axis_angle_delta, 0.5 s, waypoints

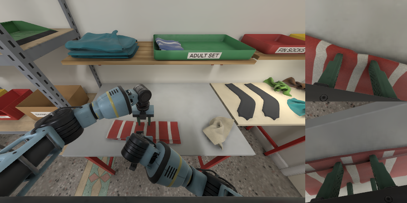R 430 55 779, 51 0 -86, 0 100 0, 46. L 527 50 780, -14 0 -99, 1 -100 0, 46. Base. Head 0 46. Camera 199 0 1299, 70 0 -72, 0 -100 0

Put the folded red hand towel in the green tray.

right position: 0.1 0.0 -0.1; rotation: 0.19 -0.98 -0.02 0.1; gripper: 3.7
left position: 0.0 -0.1 -0.2; rotation: 0.15 -0.15 -0.98 0.3; gripper: 3.8
base: 0.0 0.0 0.0
head: 0.0 0.1
